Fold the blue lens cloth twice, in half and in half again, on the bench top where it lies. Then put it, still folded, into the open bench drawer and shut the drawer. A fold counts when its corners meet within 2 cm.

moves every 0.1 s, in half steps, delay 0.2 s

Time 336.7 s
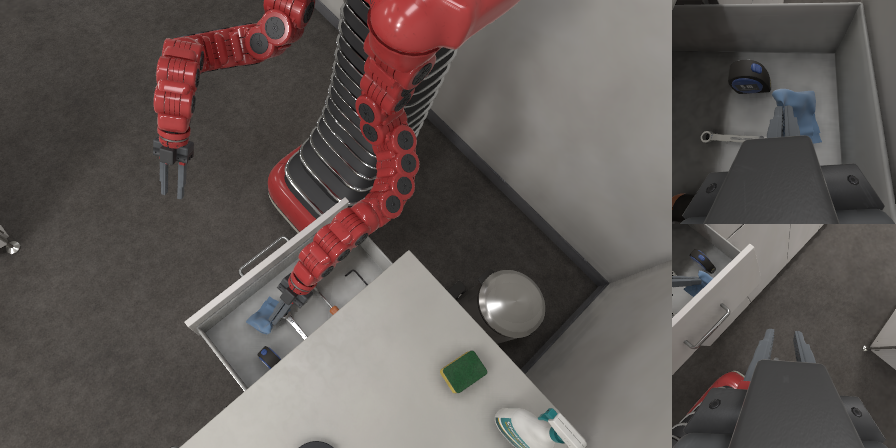C569 R425787369487583445403500524029e434755449 L487839302456575451424499565002e555788369

L481442506505500505500
L483444505503500506500
L489460506
hold
hold
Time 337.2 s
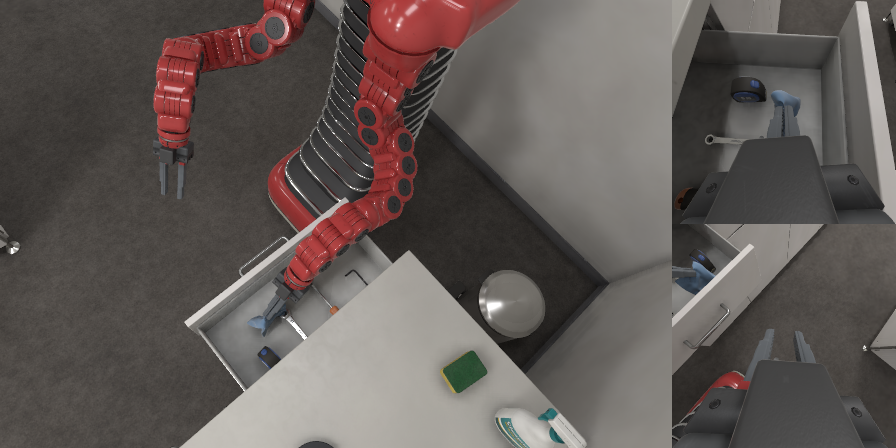C569 R425787369487583445403500524029e434755449 L484828304454575453424494565002e554785367

hold
hold
hold
hold
hold
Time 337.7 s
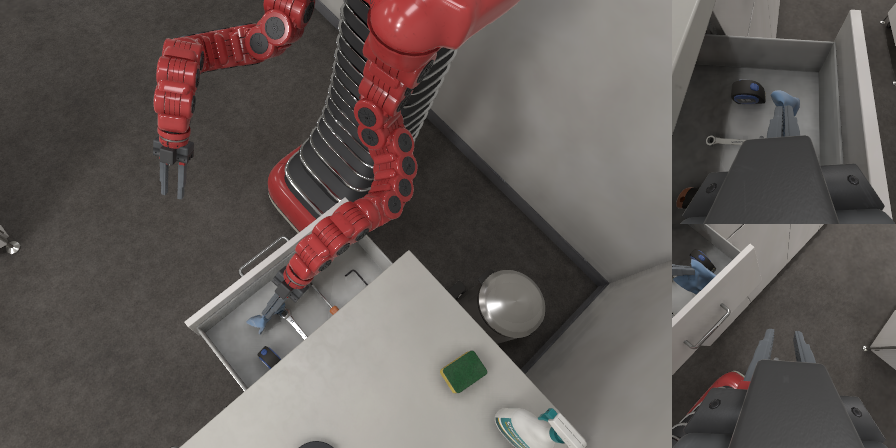C569 R425787369487583445403500524029e434755449 L483826304453575453424493565002e554784367

hold
hold
hold
hold
hold
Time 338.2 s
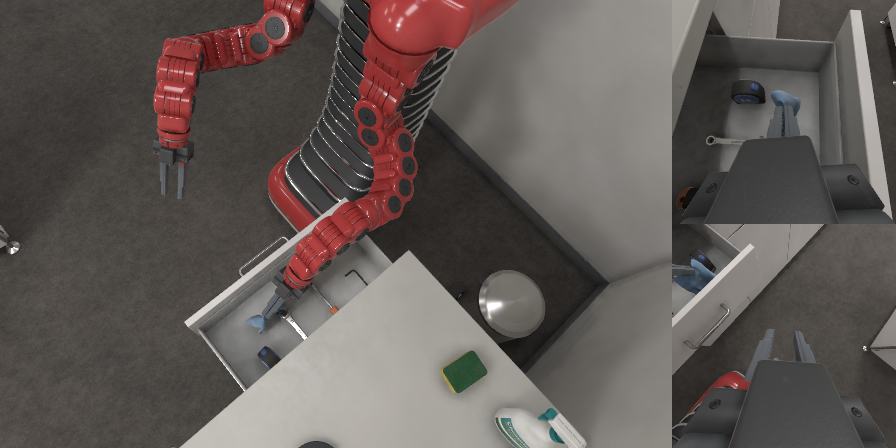C569 R425787369487583445403500524029e434755449 L483826304453575453424493565002e554784367

hold
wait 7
R515486495490498502493 L503466504
R532474488482496503500e504502522 L505436503500498500500
R548466483474494505500 L507410503498496500500
R555464479472494505500 L505404505498494498500
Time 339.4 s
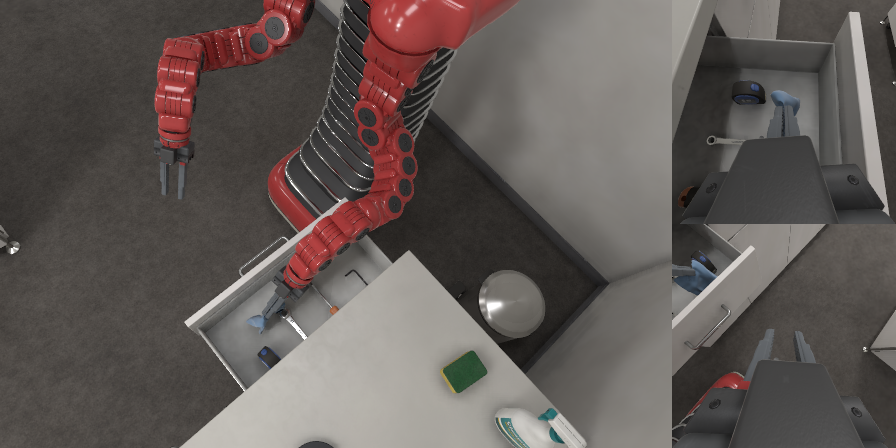C569 R426786368487581444403500523029e434755449 L484824304453575453424494565002e554784366

R559470479472494505500 L507404503
R566470471471494506500e522528510 L509404502498494498500
R575472466468492504500e531540500 L510400498498492498500e494446471
R588472457464492505500 L513396495496486499500e492440471
R601476451462492503500 L515392493496484499500e494422469
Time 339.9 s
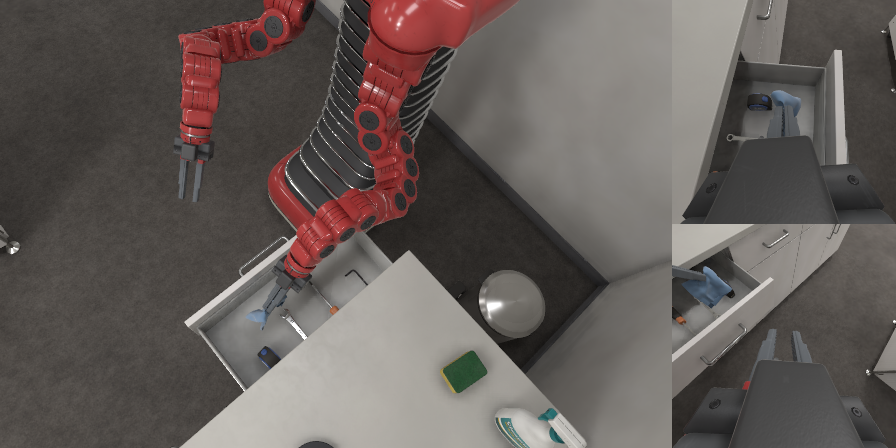C569 R438780363485568428402499520022e437757453 L485804304456574449422495562002e555774363

R612484446462492505500 L517392491496480499500e492418471
R619484441462490505500e569558477 L520398488495480497500e491418473
R619488441464490505500e576564469 L521400484493480497500e487422476
R615490442466492502500e578562463 L525408483495478497500e488426480
R615492442468494502500e577548465 L528408478494476499500e486428482
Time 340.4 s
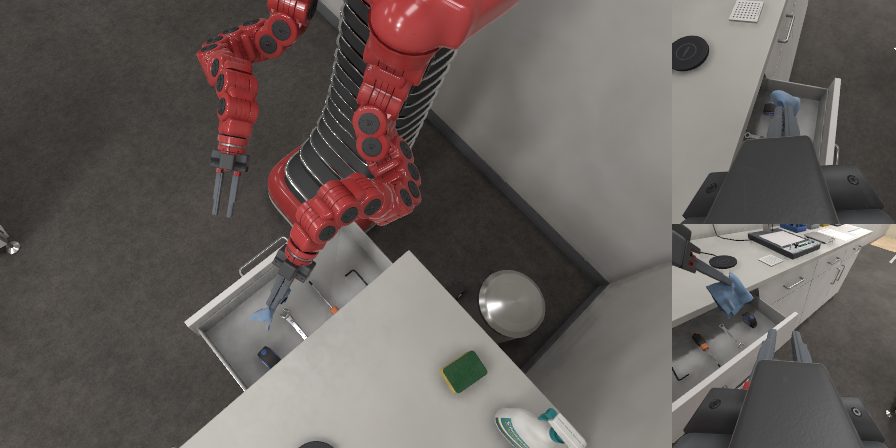C569 R460776351487546412401500514022e447766451 L489782302464573442414498551002e554759357

R615492442470494504500 L534414475494470499500
R617492441472494503500 L538416473492468501500
R615494442474494503500 L541420470494466501500
R613492440474496501500 L543422468494466501500
R615492442474496503500 L542422466494466501500
